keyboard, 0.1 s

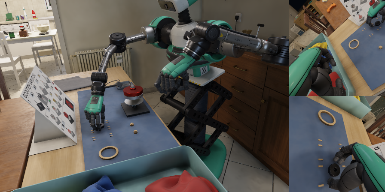R -240 544 870, 1 100 0, -21 0 -98, 43, tips 15 18 124, 24 75 125, 7 75 125, -10 40 66, -21 39 59. L 75 312 669, 0 100 0, 97 0 22, 20, tips 17 -22 106, 17 -71 108, 6 -44 74, -10 -40 66, -21 -39 59. Base. Camera 572, -3 43 90, 100 6 0

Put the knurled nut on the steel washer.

R> x2 thumb 0 3 0 index 0 -2 0 middle 0 -3 0
